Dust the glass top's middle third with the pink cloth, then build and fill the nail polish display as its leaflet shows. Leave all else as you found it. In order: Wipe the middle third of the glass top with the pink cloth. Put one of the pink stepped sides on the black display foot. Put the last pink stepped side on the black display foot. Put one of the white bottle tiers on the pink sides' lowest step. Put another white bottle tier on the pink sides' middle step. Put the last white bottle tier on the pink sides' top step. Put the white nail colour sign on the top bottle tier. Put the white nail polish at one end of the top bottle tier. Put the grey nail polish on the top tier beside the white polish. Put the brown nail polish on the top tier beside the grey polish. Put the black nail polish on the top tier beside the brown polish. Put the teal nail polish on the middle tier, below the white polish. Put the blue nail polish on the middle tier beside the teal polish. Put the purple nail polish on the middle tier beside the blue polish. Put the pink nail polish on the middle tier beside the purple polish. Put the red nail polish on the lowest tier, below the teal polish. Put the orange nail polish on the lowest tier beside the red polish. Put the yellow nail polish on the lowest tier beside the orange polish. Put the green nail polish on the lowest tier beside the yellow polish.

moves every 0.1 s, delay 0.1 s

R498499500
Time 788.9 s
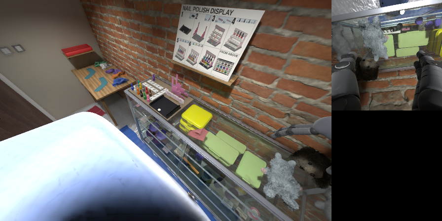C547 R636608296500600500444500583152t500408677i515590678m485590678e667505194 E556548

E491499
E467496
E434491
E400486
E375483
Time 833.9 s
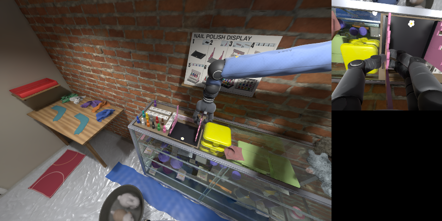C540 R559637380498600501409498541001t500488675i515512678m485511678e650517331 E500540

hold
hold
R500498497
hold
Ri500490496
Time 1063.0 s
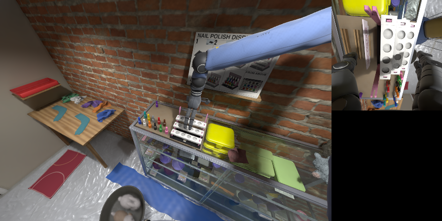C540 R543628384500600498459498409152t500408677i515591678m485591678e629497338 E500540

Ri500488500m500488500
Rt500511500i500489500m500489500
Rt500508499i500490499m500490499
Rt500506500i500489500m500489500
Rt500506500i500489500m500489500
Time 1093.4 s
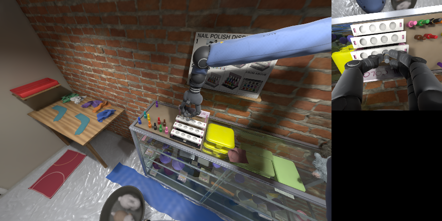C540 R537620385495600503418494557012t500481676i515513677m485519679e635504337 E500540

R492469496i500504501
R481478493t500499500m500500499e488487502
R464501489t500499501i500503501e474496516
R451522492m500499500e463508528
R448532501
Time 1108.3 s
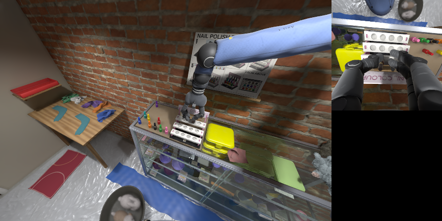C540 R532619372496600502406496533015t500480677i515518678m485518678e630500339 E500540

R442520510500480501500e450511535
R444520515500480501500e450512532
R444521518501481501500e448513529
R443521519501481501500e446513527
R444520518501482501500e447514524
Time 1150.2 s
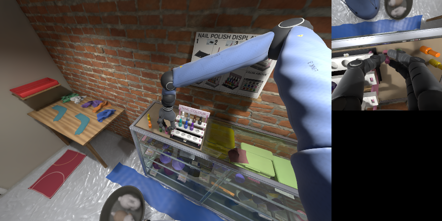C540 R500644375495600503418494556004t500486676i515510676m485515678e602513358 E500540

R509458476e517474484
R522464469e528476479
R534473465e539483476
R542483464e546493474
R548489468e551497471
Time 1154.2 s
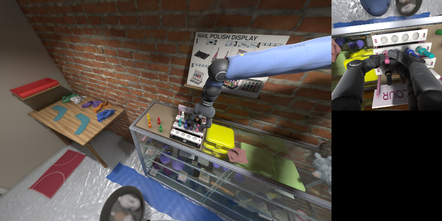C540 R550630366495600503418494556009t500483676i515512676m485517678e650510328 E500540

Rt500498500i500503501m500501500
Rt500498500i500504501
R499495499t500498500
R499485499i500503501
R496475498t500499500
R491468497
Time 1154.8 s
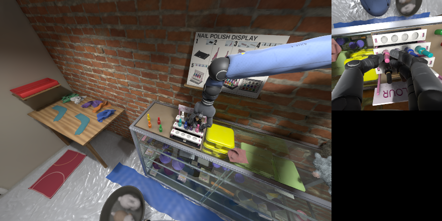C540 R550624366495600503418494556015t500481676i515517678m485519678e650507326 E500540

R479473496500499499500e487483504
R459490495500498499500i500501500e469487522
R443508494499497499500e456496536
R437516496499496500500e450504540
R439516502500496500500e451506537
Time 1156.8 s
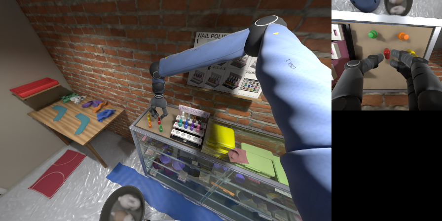C540 R487641400496600502409495542016t500480676i515519678m485518678e584514364 E500540

R498511499
R498514499
R499512499500500501500
R499507498
hold
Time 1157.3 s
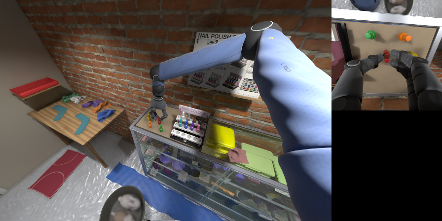C540 R487647400495600502409495541016t500480676i515519678m485518678e585518365 E500540

hold
hold
Rt500504500i500496500m500496500
Rt500505500m500495500
Ri500496500m500495500
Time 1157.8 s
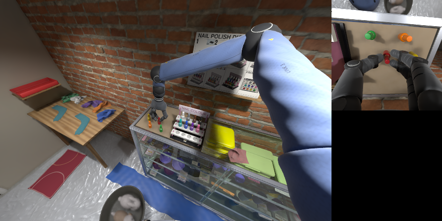C540 R486647400495600502409494541012t500482676i515517678m485517678e585518365 E500540

Rt500501500i500499500m500499500
Rt500503498i500498499m500497498
Rt500505498i500497499m500496498
hold
Rm500496499
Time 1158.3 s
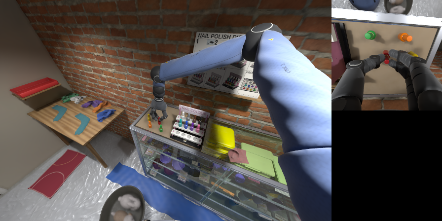C540 R486647400495600502409494541006t500485676i515513677m485515678e585518365 E500540

R499497499m500495499
R499488499i500499500
R501477497m500494498e503485495
R507467490t500504499i500499500
R515461480
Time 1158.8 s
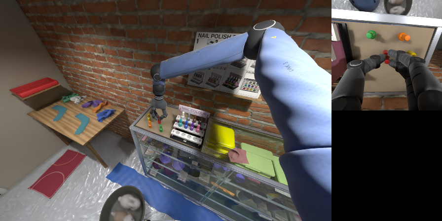C540 R487641400495600502409494541005t500486676i515512677m485515678e587512362 E500540

R526466470
R533475462e540483482
R537481458
R537482458
R537483457
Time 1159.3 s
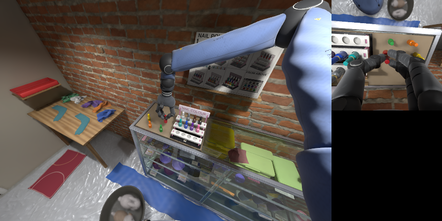C540 R503627383494600503409493541004t500486676i515511677m485515678e608503353 E500540

R535486459e541492477
R530501468
R523516480
R514523492
R505520501
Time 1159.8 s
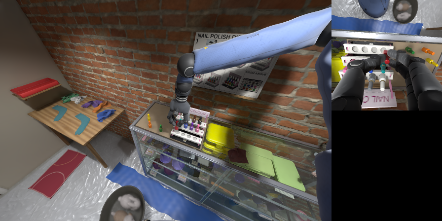C540 R519627368494600503409494541004t500486676i515511677m485515678e622505347 E500540

R501512502
R499503499
hold
hold
hold
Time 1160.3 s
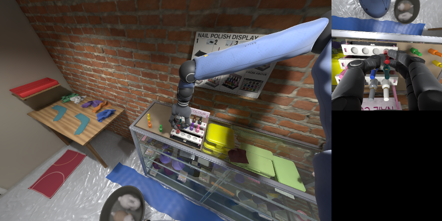C540 R520632368495600502409494541004t500486676i515511677m485515678e623507347 E500540

hold
R498500500
R497502500
R497503500
R497503500
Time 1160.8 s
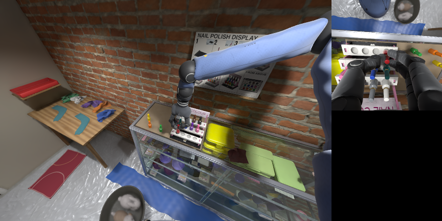C540 R520633368495600502409495541004t500486676i515511677m485515678e622508348 E500540

R498504499e500502501
R498504498
R498504498
R499505498i500499500m500493498
R499505499
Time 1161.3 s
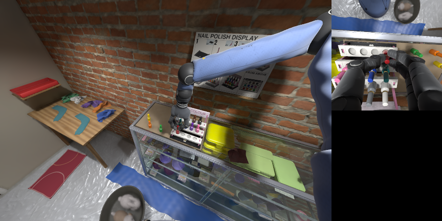C540 R519635369495600502409495541004t500486676i515511677m485515678e621509349 E500540

R499505499
R499503499
R499498499
hold
hold
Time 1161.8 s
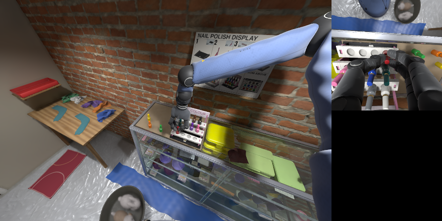C540 R519637369495600502409494541003t500486676i515510677m485514678e621510349 E500540

hold
hold
hold
Rt500503499m500495498
Rt500501500m500498500
Rt500499500i500501500m500501500
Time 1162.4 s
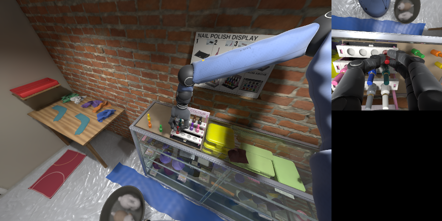C540 R519637369495600502409494541004t500486676i515510677m485515679e621510349 E500540

Rt500498500i500503500m500502500
Rt500497499i500504500m500503499
Rt500496499i500505500m500504499
Rt500497500i500503500m500503500
Ri500503500
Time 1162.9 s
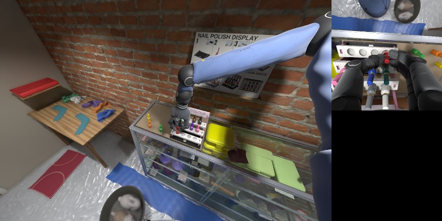C540 R519637369495600502409494541013t500481676i515515677m485519678e621510349 E500540

R499497498t500499501i500503501m500499500
R499488498
R497478499i500502501m500499500
R493470501
R485470505500501500500e491483497
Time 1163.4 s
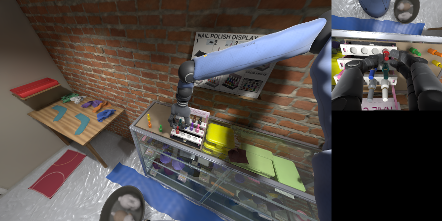C540 R518629369495600502409494541015t500480677i515518678m485519678e622506347 E500540

R468485513500503500500e472490510
R452505520500505499500
R443515525500506499500
R442517526501505500500e447515526
R444516524501505500500e448514522
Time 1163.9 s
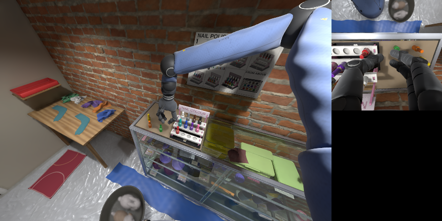C540 R496630380496600502413496548015t500480677i515518678m485519678e598506357 E500540

R445515522501505500500e447516520
R448514521501505501500e450517517
R454513520502505501500
R466514515502504501500
R480514508
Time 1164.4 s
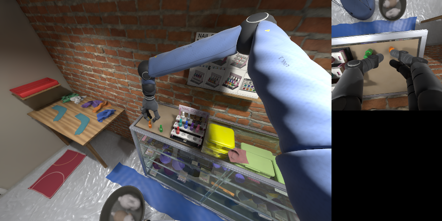C540 R471639391496600503417495556015t500480677i515518678m485519678e573514365 E500540

R492509503501501500500
hold
hold
hold
R497505498
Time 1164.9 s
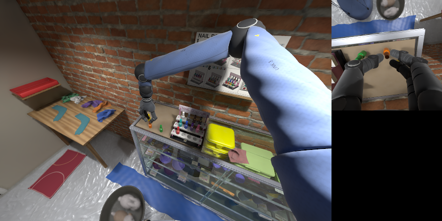C540 R469641392496600503418495557015t500480677i515518678m485519678e571516366 E500540

R497511498500500501500
R498514498
R499512498
R499507498e498504501
hold
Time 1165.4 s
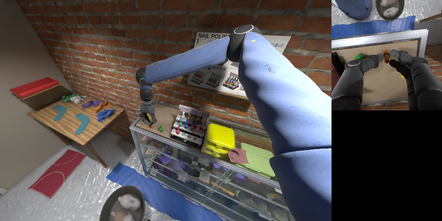C540 R469647391495600503418495557015t500480677i515518678m485519678e571520367 E500540

hold
hold
Rt500505500i500496501m500495500
Rm500494500
Rt500505500i500495500
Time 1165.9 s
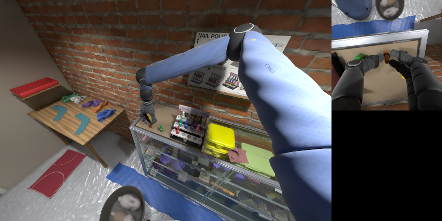C540 R469647391495600503418494557009t500484677i515516679m485516679e571519367 E500540

Rt500503499i500497499m500497499
Rt500506498i500496498m500495498
Rt500504498i500498499m500496498
Rt500505498i500498499m500495498
Rt500504499
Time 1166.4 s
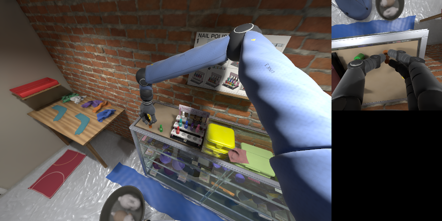C540 R469647391495600503418494557004t500486676i515511677m485515679e571519367 E500540

R499497498m500494498
R500488497i500499500
R504477493
R515474480t500503498m500495498
R528477467t500502499i500501501m500496499e533485491
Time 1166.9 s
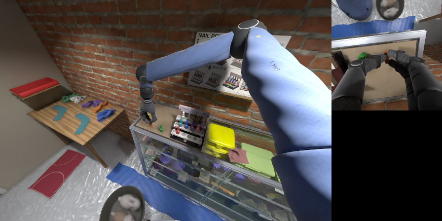C540 R472640388495600503418494557004t500486677i515510677m485515679e576515365 E500540

R537482457e541486489
R541484453t500501500e544488487
R541486453e544491486
R541486454i500501500e543491484
R543485458m500497499e546490481
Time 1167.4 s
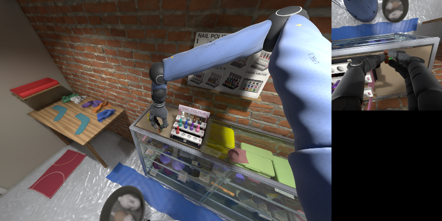C540 R493632365495600504418493556005t500485677i515512678m485515679e597507358 E500540

R548486464e551491477
R554486482e558495473
R557488500t500501499e561500470
R554494514e555505472
R545502519i500501500e543509478
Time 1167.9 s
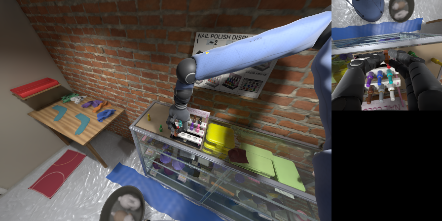C540 R521626359494600504418493556006t500485677i515512678m485515679e626505344 E500540

R527512516t500503499i500500499e524513490
R510517509t500504498i500499499m500496498e510514500
R501512503t500505498i500498499m500495498
Rt500506498i500497499m500494497
hold
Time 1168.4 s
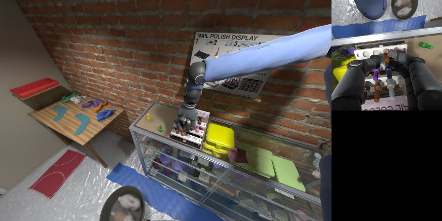C540 R529632364495600503418494556004t500486676i515511677m485515678e632510342 E500540

Rm500493498
hold
hold
R497500500
R496502500t500503499i500501501m500494498
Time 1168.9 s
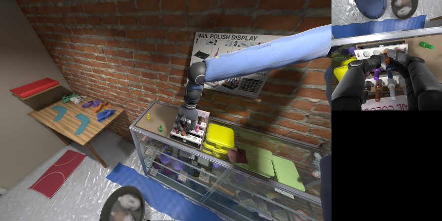C540 R528632364495600503418494557003t500487676i515510676m485515679e631510343 E500540

R496503499
R497503499t500502499m500495498
R498504499i500501500
R499504499t500501499m500496498
R499504499i500501500
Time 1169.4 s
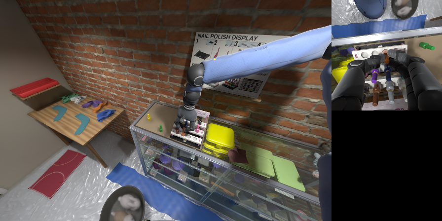C540 R528635365495600503418494556005t500485676i515511677m485514678e631511344 E500540

R499504499t500503499m500495498
R498505498t500505499i500499500m500494498
R498504498t500506498i500498499
R499503499m500493498
R499498499m500494498
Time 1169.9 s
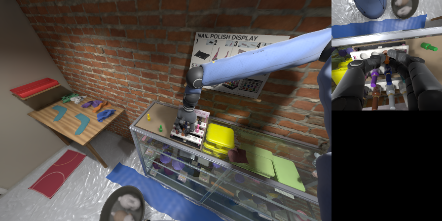C540 R528637365495600503418494556003t500487676i515510676m485514678e630513345 E500540

Rt500504499
hold
hold
hold
hold
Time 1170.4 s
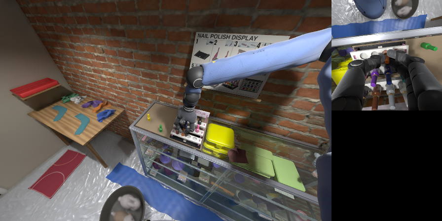C540 R528637365495600503418494557003t500486677i515510676m485515679e630513344 E500540

Rt500503499m500496498
Rt500501500m500499500
Rt500499500i500501500m500501500
Rt500498500i500503500m500502500
Rt500496500i500504500m500503500
